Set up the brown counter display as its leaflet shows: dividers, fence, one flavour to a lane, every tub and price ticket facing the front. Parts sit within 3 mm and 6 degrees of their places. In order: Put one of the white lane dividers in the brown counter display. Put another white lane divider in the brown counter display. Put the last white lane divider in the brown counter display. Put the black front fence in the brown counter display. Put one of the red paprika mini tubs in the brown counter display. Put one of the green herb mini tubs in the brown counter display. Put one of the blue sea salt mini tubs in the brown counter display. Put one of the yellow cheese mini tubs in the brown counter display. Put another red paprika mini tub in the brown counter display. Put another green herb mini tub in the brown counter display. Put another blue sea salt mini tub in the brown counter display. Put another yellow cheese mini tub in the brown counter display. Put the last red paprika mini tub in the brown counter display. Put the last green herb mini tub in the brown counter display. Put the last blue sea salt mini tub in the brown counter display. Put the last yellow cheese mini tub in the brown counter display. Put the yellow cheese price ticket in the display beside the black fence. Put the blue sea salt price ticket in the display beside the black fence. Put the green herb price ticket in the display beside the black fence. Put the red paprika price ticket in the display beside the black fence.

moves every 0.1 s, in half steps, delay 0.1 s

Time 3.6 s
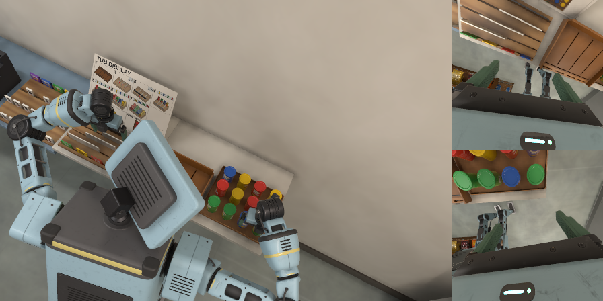C560 R574815340500600500596500472110e588778266 L429810428500600500596500471110e362789414

hold
hold
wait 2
L503500502501500498500
L507502507503500495500
L511504509504500493500
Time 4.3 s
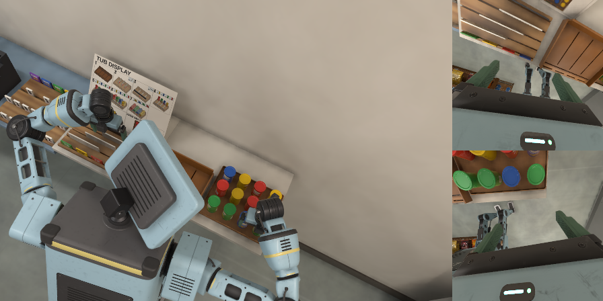C560 R574815340500600500596500472110e588778266 L429810428501600500596499471110e362789414

L512504510508500491500
L516504515509500489500e490500496
L520504517510500488500e490500496
L524502522512500484500e489500495
L527502524515500481500e490506496
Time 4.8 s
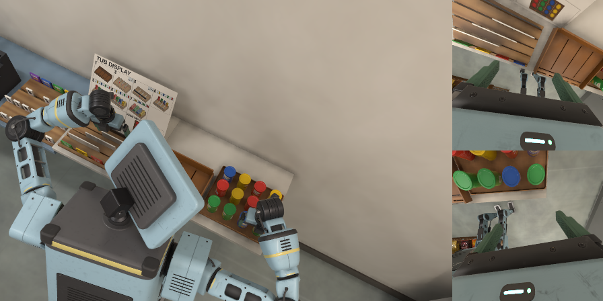C560 R574815340500600500596500472110e588778266 L434811432510599508595492471110e360789413

L528500530517502480500e489502495
L530498531518504479500e487502494
L532492532522504476500e485504493
L533490533525504476500e485504493
L536486537526506474500e485506493
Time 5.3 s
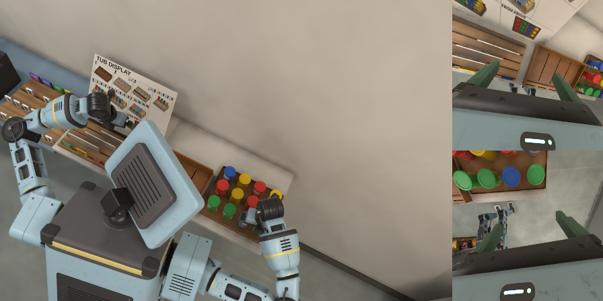C560 R574815340500600500596500472110e588778266 L442810440530592525592480466110e357790412

L536480537529508473500e484506492
L534472536532510473500e482506491
L535468534534512472500e480508490
L536462530536514473500e480506490
L534456524539516473500e479508489
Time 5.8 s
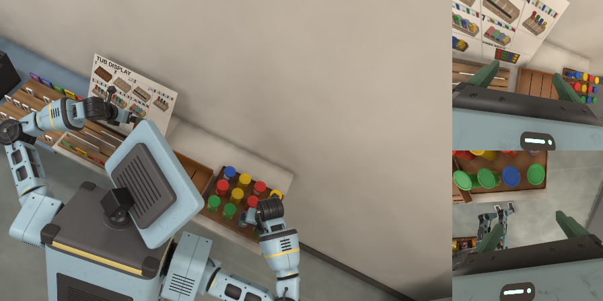C560 R574815340500600500596500472110e588778266 L451803450553572545582471450110e352792410

L531450518542518472500e481508488
L530442509543518473500e475508487
L529440499548522474500e480508487
L527438491549524475500e480508487
L522436481550526477500e478508486
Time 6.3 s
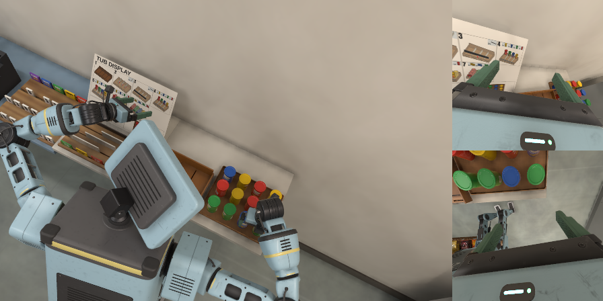C560 R574815340500600500596500472110e588778266 L459790453573539555566477429110e348794407

L518434469553528480500e476508485
L515436458560530481500e479502484
L510438447563530483500e479504484
L507440438568530487500e483504486
L503450433575530491500e484504488
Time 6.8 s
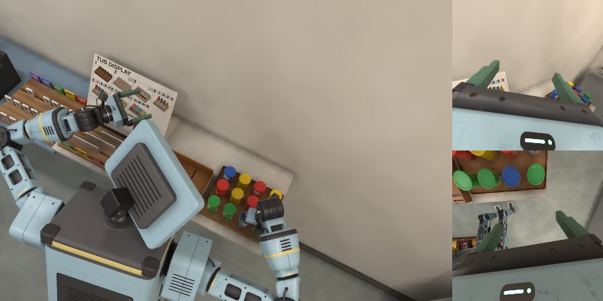C560 R574815340500600500596500472110e588778266 L464773444590499543543510410110e342795403

L498458425581528495500e483500486
L494472420589526498500e484500488
L492488419597526500500e488498490
L488506426599524504500e489500491
L487524432602524508500e493496493
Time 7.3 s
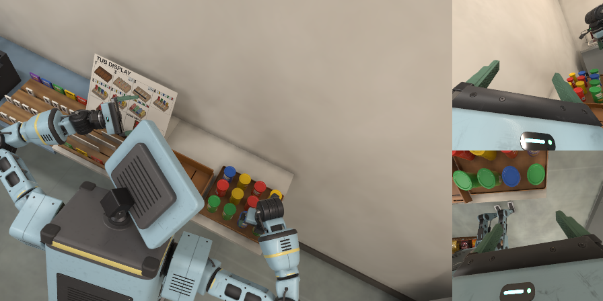C560 R574815340500600500596500472110e588778266 L463764422597476502521580443110e338794399

L484544440603522509500e493494493
L481558452602522511500
L478570464596524514500
L473582476592524516500
L465590487590526519500
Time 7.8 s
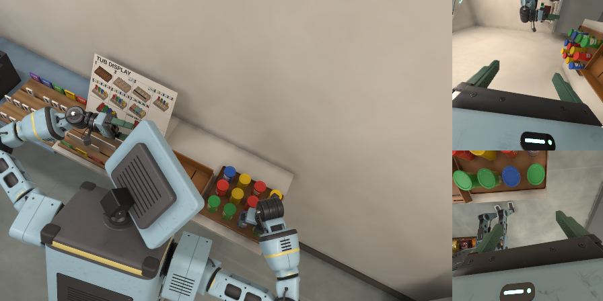C560 R574815340500600500596500472110e588778266 L458778408595502469507596528110e336793398

L458594499585528523500
L452594512578528526500e496488495
L445594522573528527500e493490493
L438590529569530530500e494492494
L434582536561530532500e498494496
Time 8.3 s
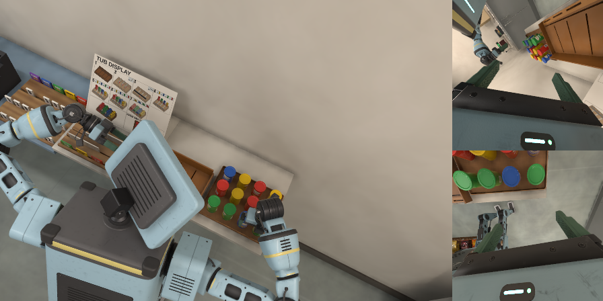C560 R574815340500600500596500472110e588779266 L445804410580549465506552585110e334792396

L429572540554528534500e498492496
L427566544548528536500e498490496
L423560546543526537500e496492495
L423548546537524535500e497496498
L424540544531522534500
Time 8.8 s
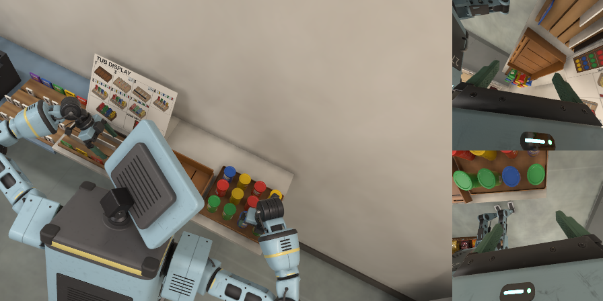C560 R574815340500600500596500472110e588777266 L428820420554581477518515597110e333790395

L426530541528520534500
L430520538524518532500
L435518532518514531500
L439514528515512529500
L446508525513512525500
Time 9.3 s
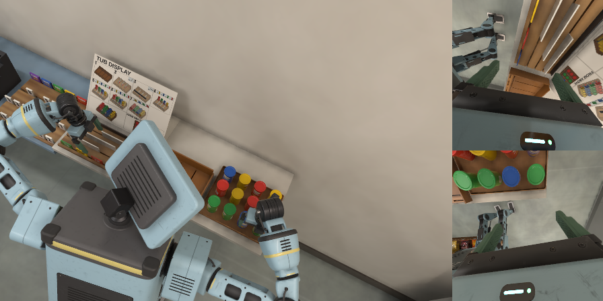C560 R574815340500600500596500472110e588778266 L406829431521598492535500594110e333790394

L453504522510510521500
L460502517507508519500
L467502514506506516500
L475500510504504512500
L484500506504502509500
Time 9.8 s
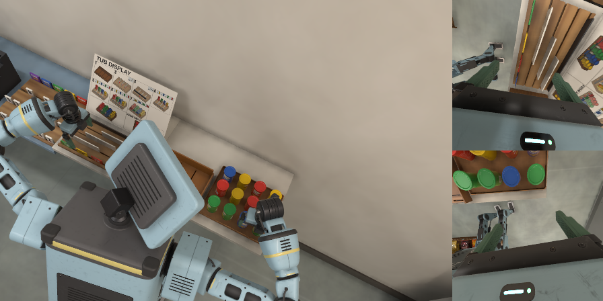C560 R574815340500600500596500472110e588778266 L395830436503600499542500591110e332790393

L491500504
L496500502
hold
hold
hold
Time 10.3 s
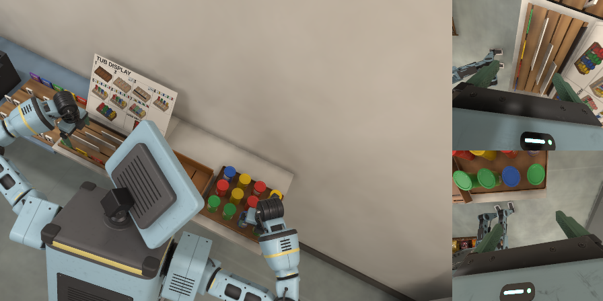C560 R574815340500600500596500472110e588778266 L393830437500600500543500590110e332790393

R498502525500500500460e518510531 L519500503500502500460
R495504549500500500460e536530566 L535500508500502500460
R495512552500500500460e538550574 L542504513500500500460
R497518541500500500468e533572571 L538506510500500500460
R497516534 L533502507500500500460
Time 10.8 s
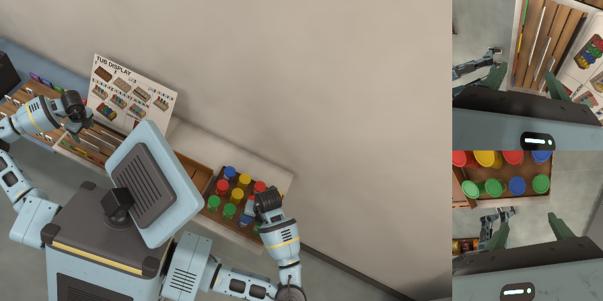C560 R573817349500600500596500472066e595789280 L401830439500600500544500590065e337788398

R496516533e520572565 L532502506500500500460
R495516534e512544555 L532502509500500500474
R495520537e506522542 L537504509
R496546540e502514530 L561512515
R495578542 L590522522
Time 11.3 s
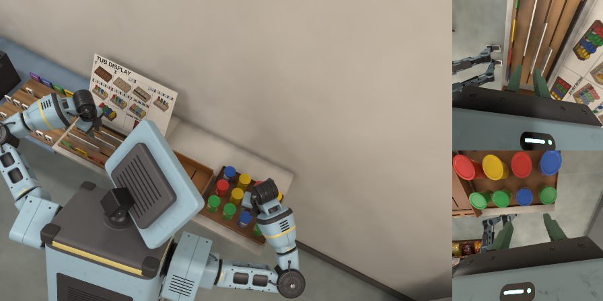C560 R572824359500600500596500472063e598800294 L412831442500600500543500590024e346787405

R498582529 L603538525
R500564514 L596550524
R501534503 L572562518
R498510499 L547568511
L525560506
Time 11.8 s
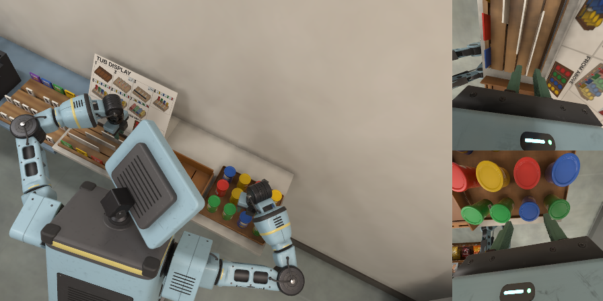C560 R571837363500600500596500472063e598803293 L433845447499600500543501590024e365792415

L510546504501500498500e503516502
L503526502e500504500
hold
hold
hold
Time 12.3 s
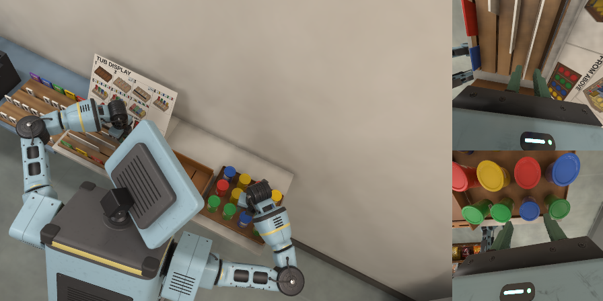C560 R571837363500600500596500472063e598802293 L435852448500600500543500590024e366794416

hold
E501500
E516501
E544503
E578506
E603508
E612508
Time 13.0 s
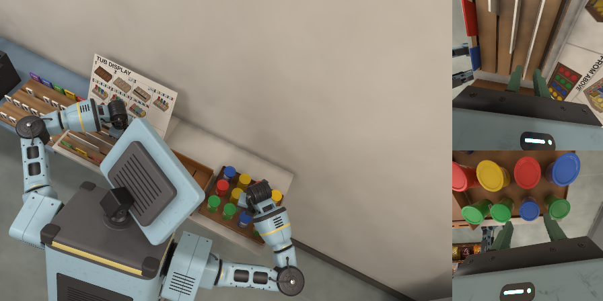C560 R571837363500600500596500472063e598802293 L435852448500600500543500590024e365794416

E601507
E572505
hold
hold
hold
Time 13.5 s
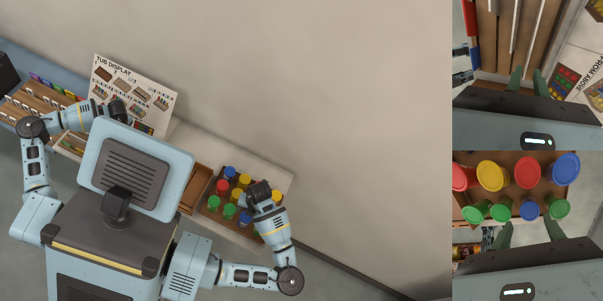C560 R571837363500600500596500472063e598802293 L435852448500600500543500590024e365794416

hold
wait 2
L500502500
L501512497502502499500
L503524497
L501538497502502499500
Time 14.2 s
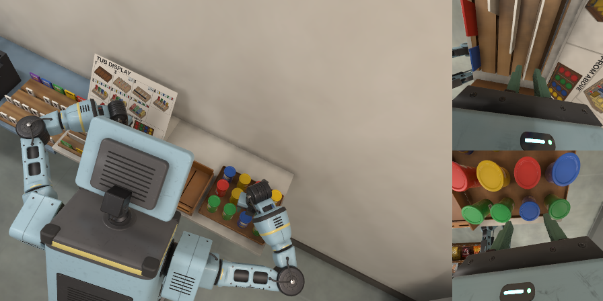C560 R571837363500600500596500472063e598802293 L435853447500600501544499590024e365795416

L500548500
L500546500
L500536500
L500522500
L500510500500500500476
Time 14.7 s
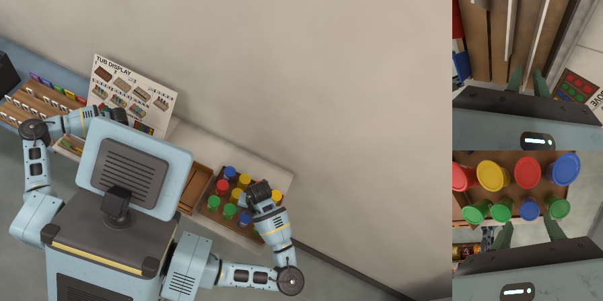C560 R571837363500600500596500472063e598802293 L435864447500600501545499589024e365800416

hold
L500502500
hold
hold
hold
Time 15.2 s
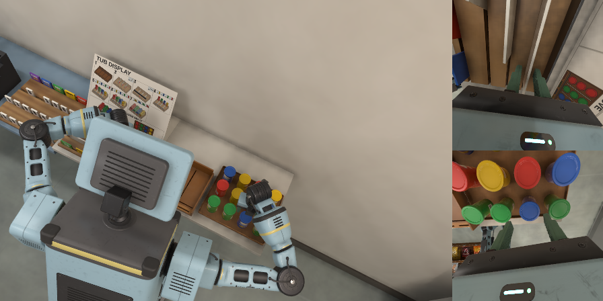C560 R571837363500600500596500472063e598802293 L435865447500600501545499589020e366800416

hold
hold
L500496500
L500476500
L502452499
L512426491500508500500
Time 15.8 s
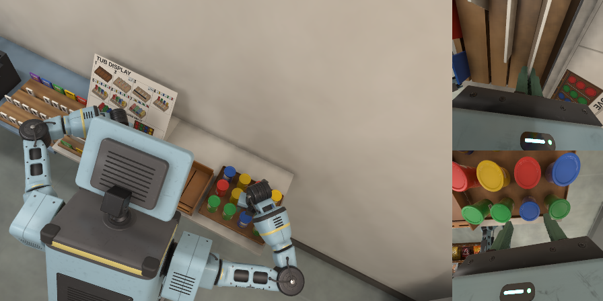C560 R571837363500600500596500472063e598802293 L435862447500600501545499589003e365798416

L526412479498516501500
L549414460497530503500e540452510
L569428444496544506500
L583446432497554508500
L590466427497558508500
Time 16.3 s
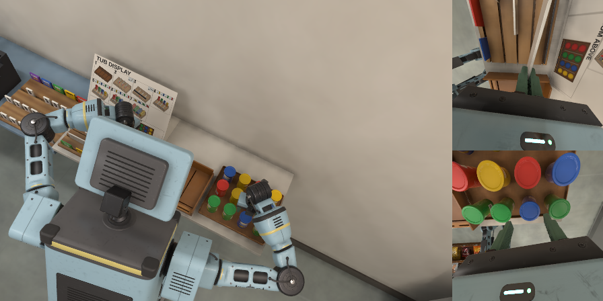C560 R571837363500600500596500472063e598802293 L447841438498600499567502574003e377788419

L597478423497560508500
L599486422497562508500
L597494423498562507500
L597500423500562506500
L599504422500564506500e613490481
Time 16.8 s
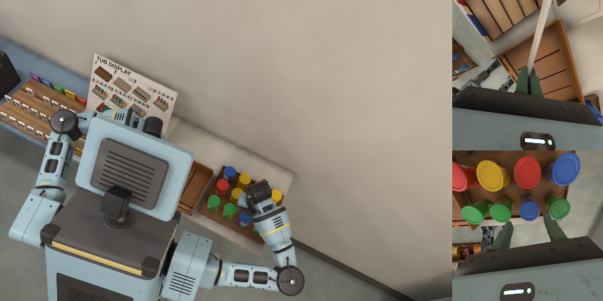C560 R571837363500600500596500472063e598802293 L473837417490600500596509526003e405786419

L598508424500562506500
L598514424503562507500
L595524428505560507500
L579534438504550505500
L559544454501538502500
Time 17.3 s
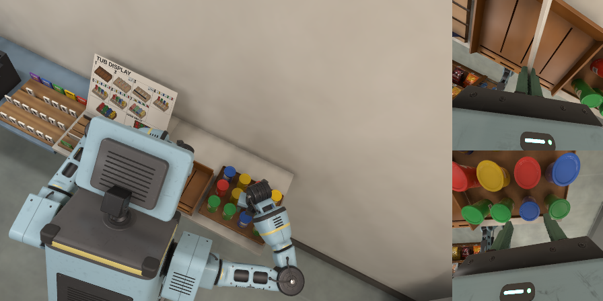C560 R571837363500600500596500472063e598802293 L497840400486599508596516475003e430785412

L534558476500520500500
L512570491502508499500
L502564499
L500548500
L500526500
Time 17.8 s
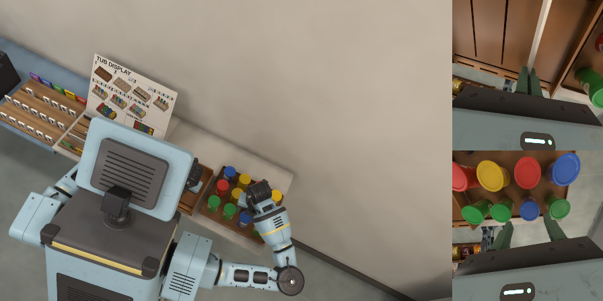C560 R571837363500600500596500472063e598802293 L505856393487598512589517458003e440794407

L500510500
hold
hold
hold
L502504506
L506510511
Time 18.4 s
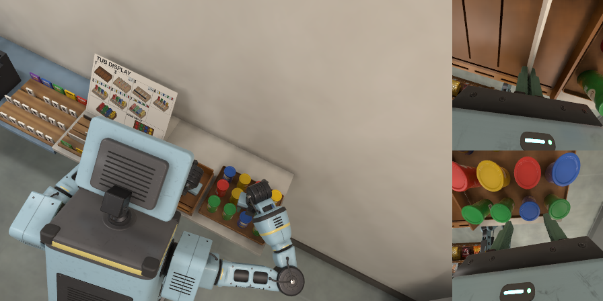C560 R571837363500600500596500472063e598802293 L505859393487598512589517458003e440795407

L506514511498502501500
L505514509
L503514507
L503512501
L504510499502498499500
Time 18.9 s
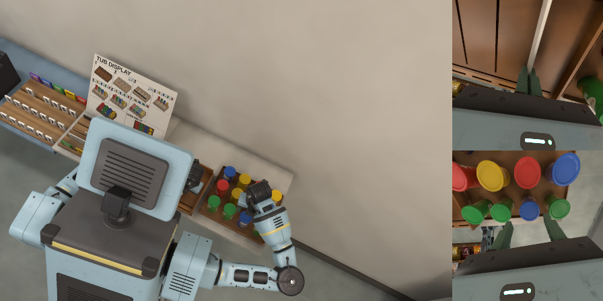C560 R571837363500600500596500472063e598802293 L507862395486598511589517457003e440797407

L505510496502496499500
L500510496501496497500
L497504493498498494500
L498502494492498495500
L498504494489500498500
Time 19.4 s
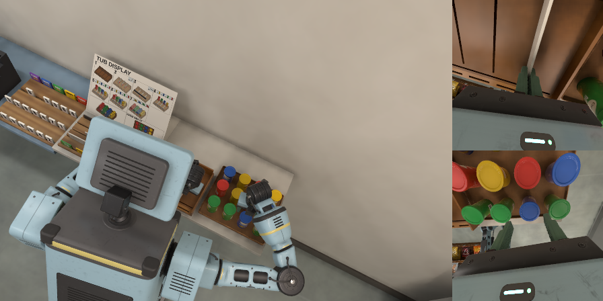C560 R571837363500600500596500472063e598802293 L507863395488599511590515458003e440798407

L498504494489502498500
L498504494492504495500
L497506497491502488500
L495506498489502483500
L496508500491500486500
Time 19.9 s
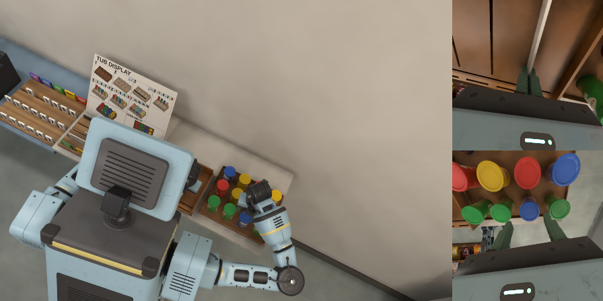C560 R571837363500600500596500472063e598802293 L507864395495600503590506456003e434801411

L497508499493500494500
L499508498
L499508498
hold
hold
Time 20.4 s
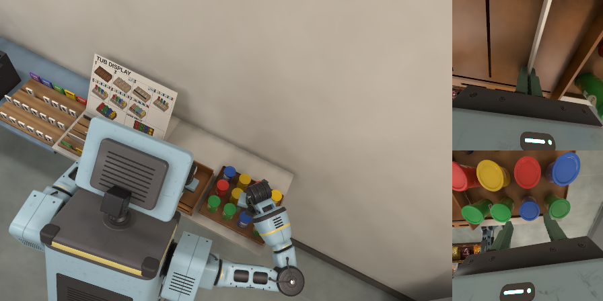C560 R571837363500600500596500472063e598802293 L506865396500600501590500456003e432802411

L499508498498500501514
L500508500498500501511
L500506500
hold
L499488498
L500468500
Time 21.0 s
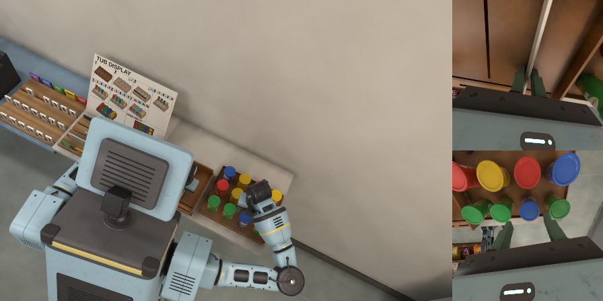C560 R571837363500600500596500472063e598802293 L506866395500600500590500456014e432803411

L499452503
L498444501
L486450508500492500510
L461462521500480500500
L434476540498468501500
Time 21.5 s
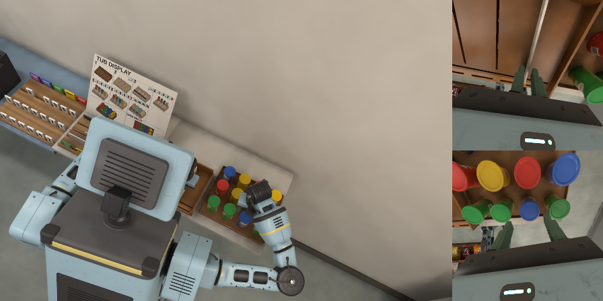C560 R571837363500600500596500472063e598802293 L505855396500600500591500458021e430796412

L411484553498456501500
L397488561500448500500
L392492560501446502500e387486524
L390496561501444502500
L393498562500444500500
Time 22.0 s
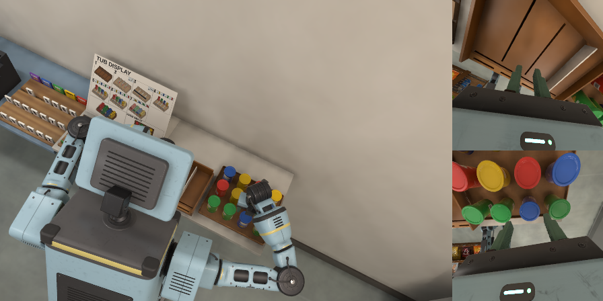C560 R571837363500600500596501472063e598802293 L479850411500600500600500502024e400793421

L393500562498446501500
L391500563498446501500
L392500560501446502500
L393502562501446502500e407496480
L395502561500446500500
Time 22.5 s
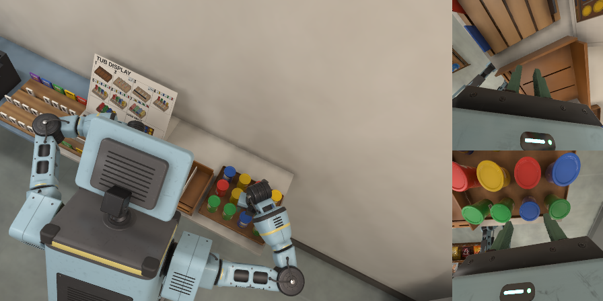C560 R571837363500600500596501472063e598802293 L452850425500600500588500547024e376794419

L395504561500446500500
L398506558501448502500
L405510553501452502500
L421512545500460500500
L446516531500474500500
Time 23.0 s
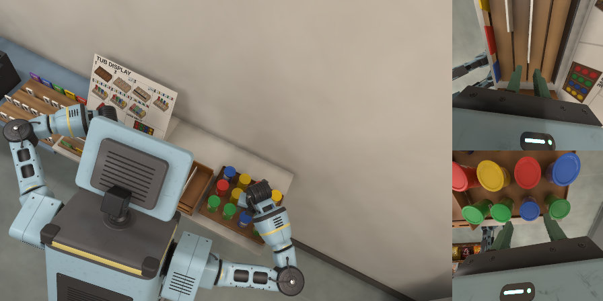C560 R571837363500600500596500472063e598802293 L425851441500600500556500583024e354795411

L470514518501486502500
L490508508501494502500
hold
hold
hold
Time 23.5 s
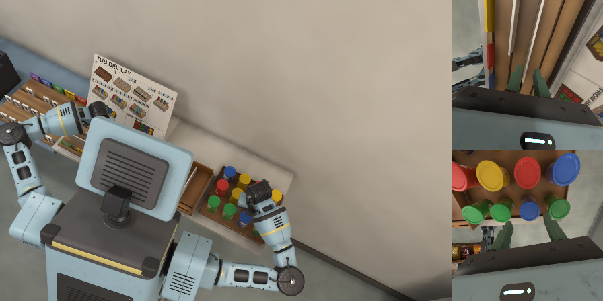C560 R571837363500600500596500472063e598802293 L417854445500600500544500590024e350796409

hold
L501510497502500499500e497496499
L500522496
L499536498
L500542500
L500540500
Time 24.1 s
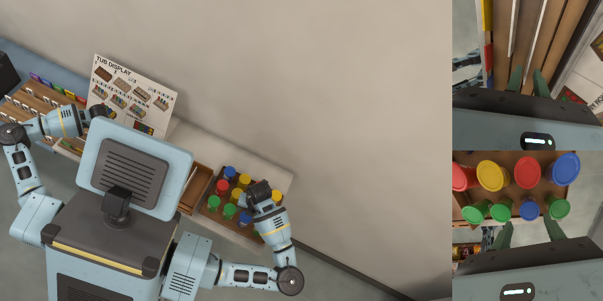C560 R571837363500600500596500472063e598803293 L417858445500600501544499590024e350797408

L500530500
L500518500
L500510500500500500476
hold
hold
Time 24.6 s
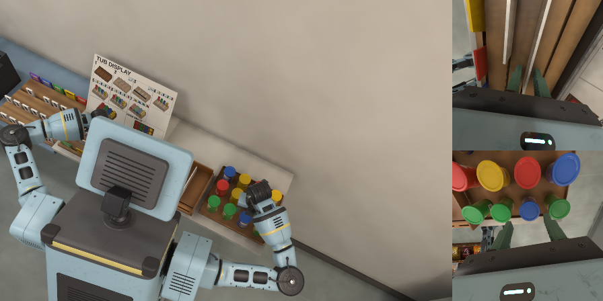C560 R571837363500600500596500472063e598803293 L417865445500600501544500590019e350800409

hold
L500496500
L500478500
L502454499500502500500
L512426493500508500500
